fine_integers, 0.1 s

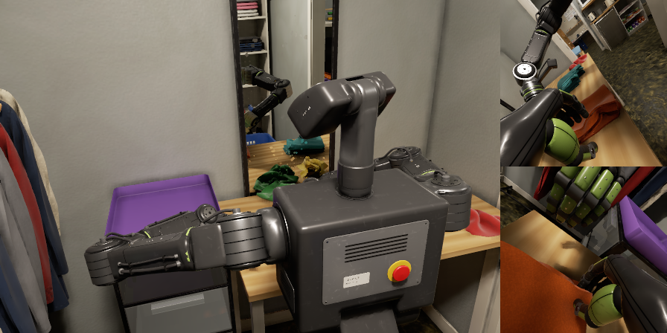R 468 23 828, 0 7 -100, 4 100 7, 16, tips 16 34 122, 21 63 124, 4 68 125, -13 65 122, -27 67 109. L 356 105 888, 1 -34 -94, -3 94 -34, 40, tips 15 -19 124, 21 -74 125, 4 -74 125, -13 -74 122, -28 -76 109. Base. Camera -564 313 1580, 90 -18 -40, -22 -97 -6
46845,2342,82819,615,31376,1121,1638,1552,3391,12209,2056,6264,12393,370,6795,12457,-1279,6500,12168,-2735,6721,10950,35589,10496,88832,-546,30882,-5475,4000,1475,-1907,12390,2142,-7383,12503,398,-7431,12522,-1250,-7439,12198,-2782,-7629,10928,0,0,0

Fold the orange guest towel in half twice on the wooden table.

46777,2000,82808,621,31381,1136,0,1600,4156,12021,2056,5764,12293,370,6394,12357,-1279,6288,12169,-2735,6421,10950,35588,10504,88833,-546,30883,-5474,3988,1491,-1909,12390,2138,-7371,12500,401,-7429,12518,-1247,-7446,12196,-2702,-7617,10926,10,2,1
